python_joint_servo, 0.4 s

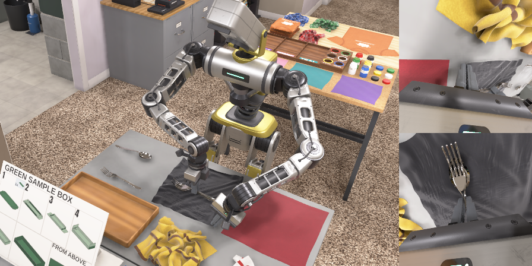R joints 69 7 -86 78 -111 87 -22, 439 28 849, 0 0 -100, -100 -6 0, 7. L joints 63 35 -72 66 92 -72 23, 536 169 841, -1 -42 -91, -1 -91 42, 2. Torso joints 432. Base. Camera 1433 566 1952, -71 -38 -59, -50 86 5
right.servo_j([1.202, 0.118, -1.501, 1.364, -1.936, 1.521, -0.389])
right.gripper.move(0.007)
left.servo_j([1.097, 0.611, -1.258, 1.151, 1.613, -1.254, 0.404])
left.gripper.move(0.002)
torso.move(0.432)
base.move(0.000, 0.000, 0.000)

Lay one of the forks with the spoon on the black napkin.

right.gripper.move(0.022)
left.gripper.move(0.000)
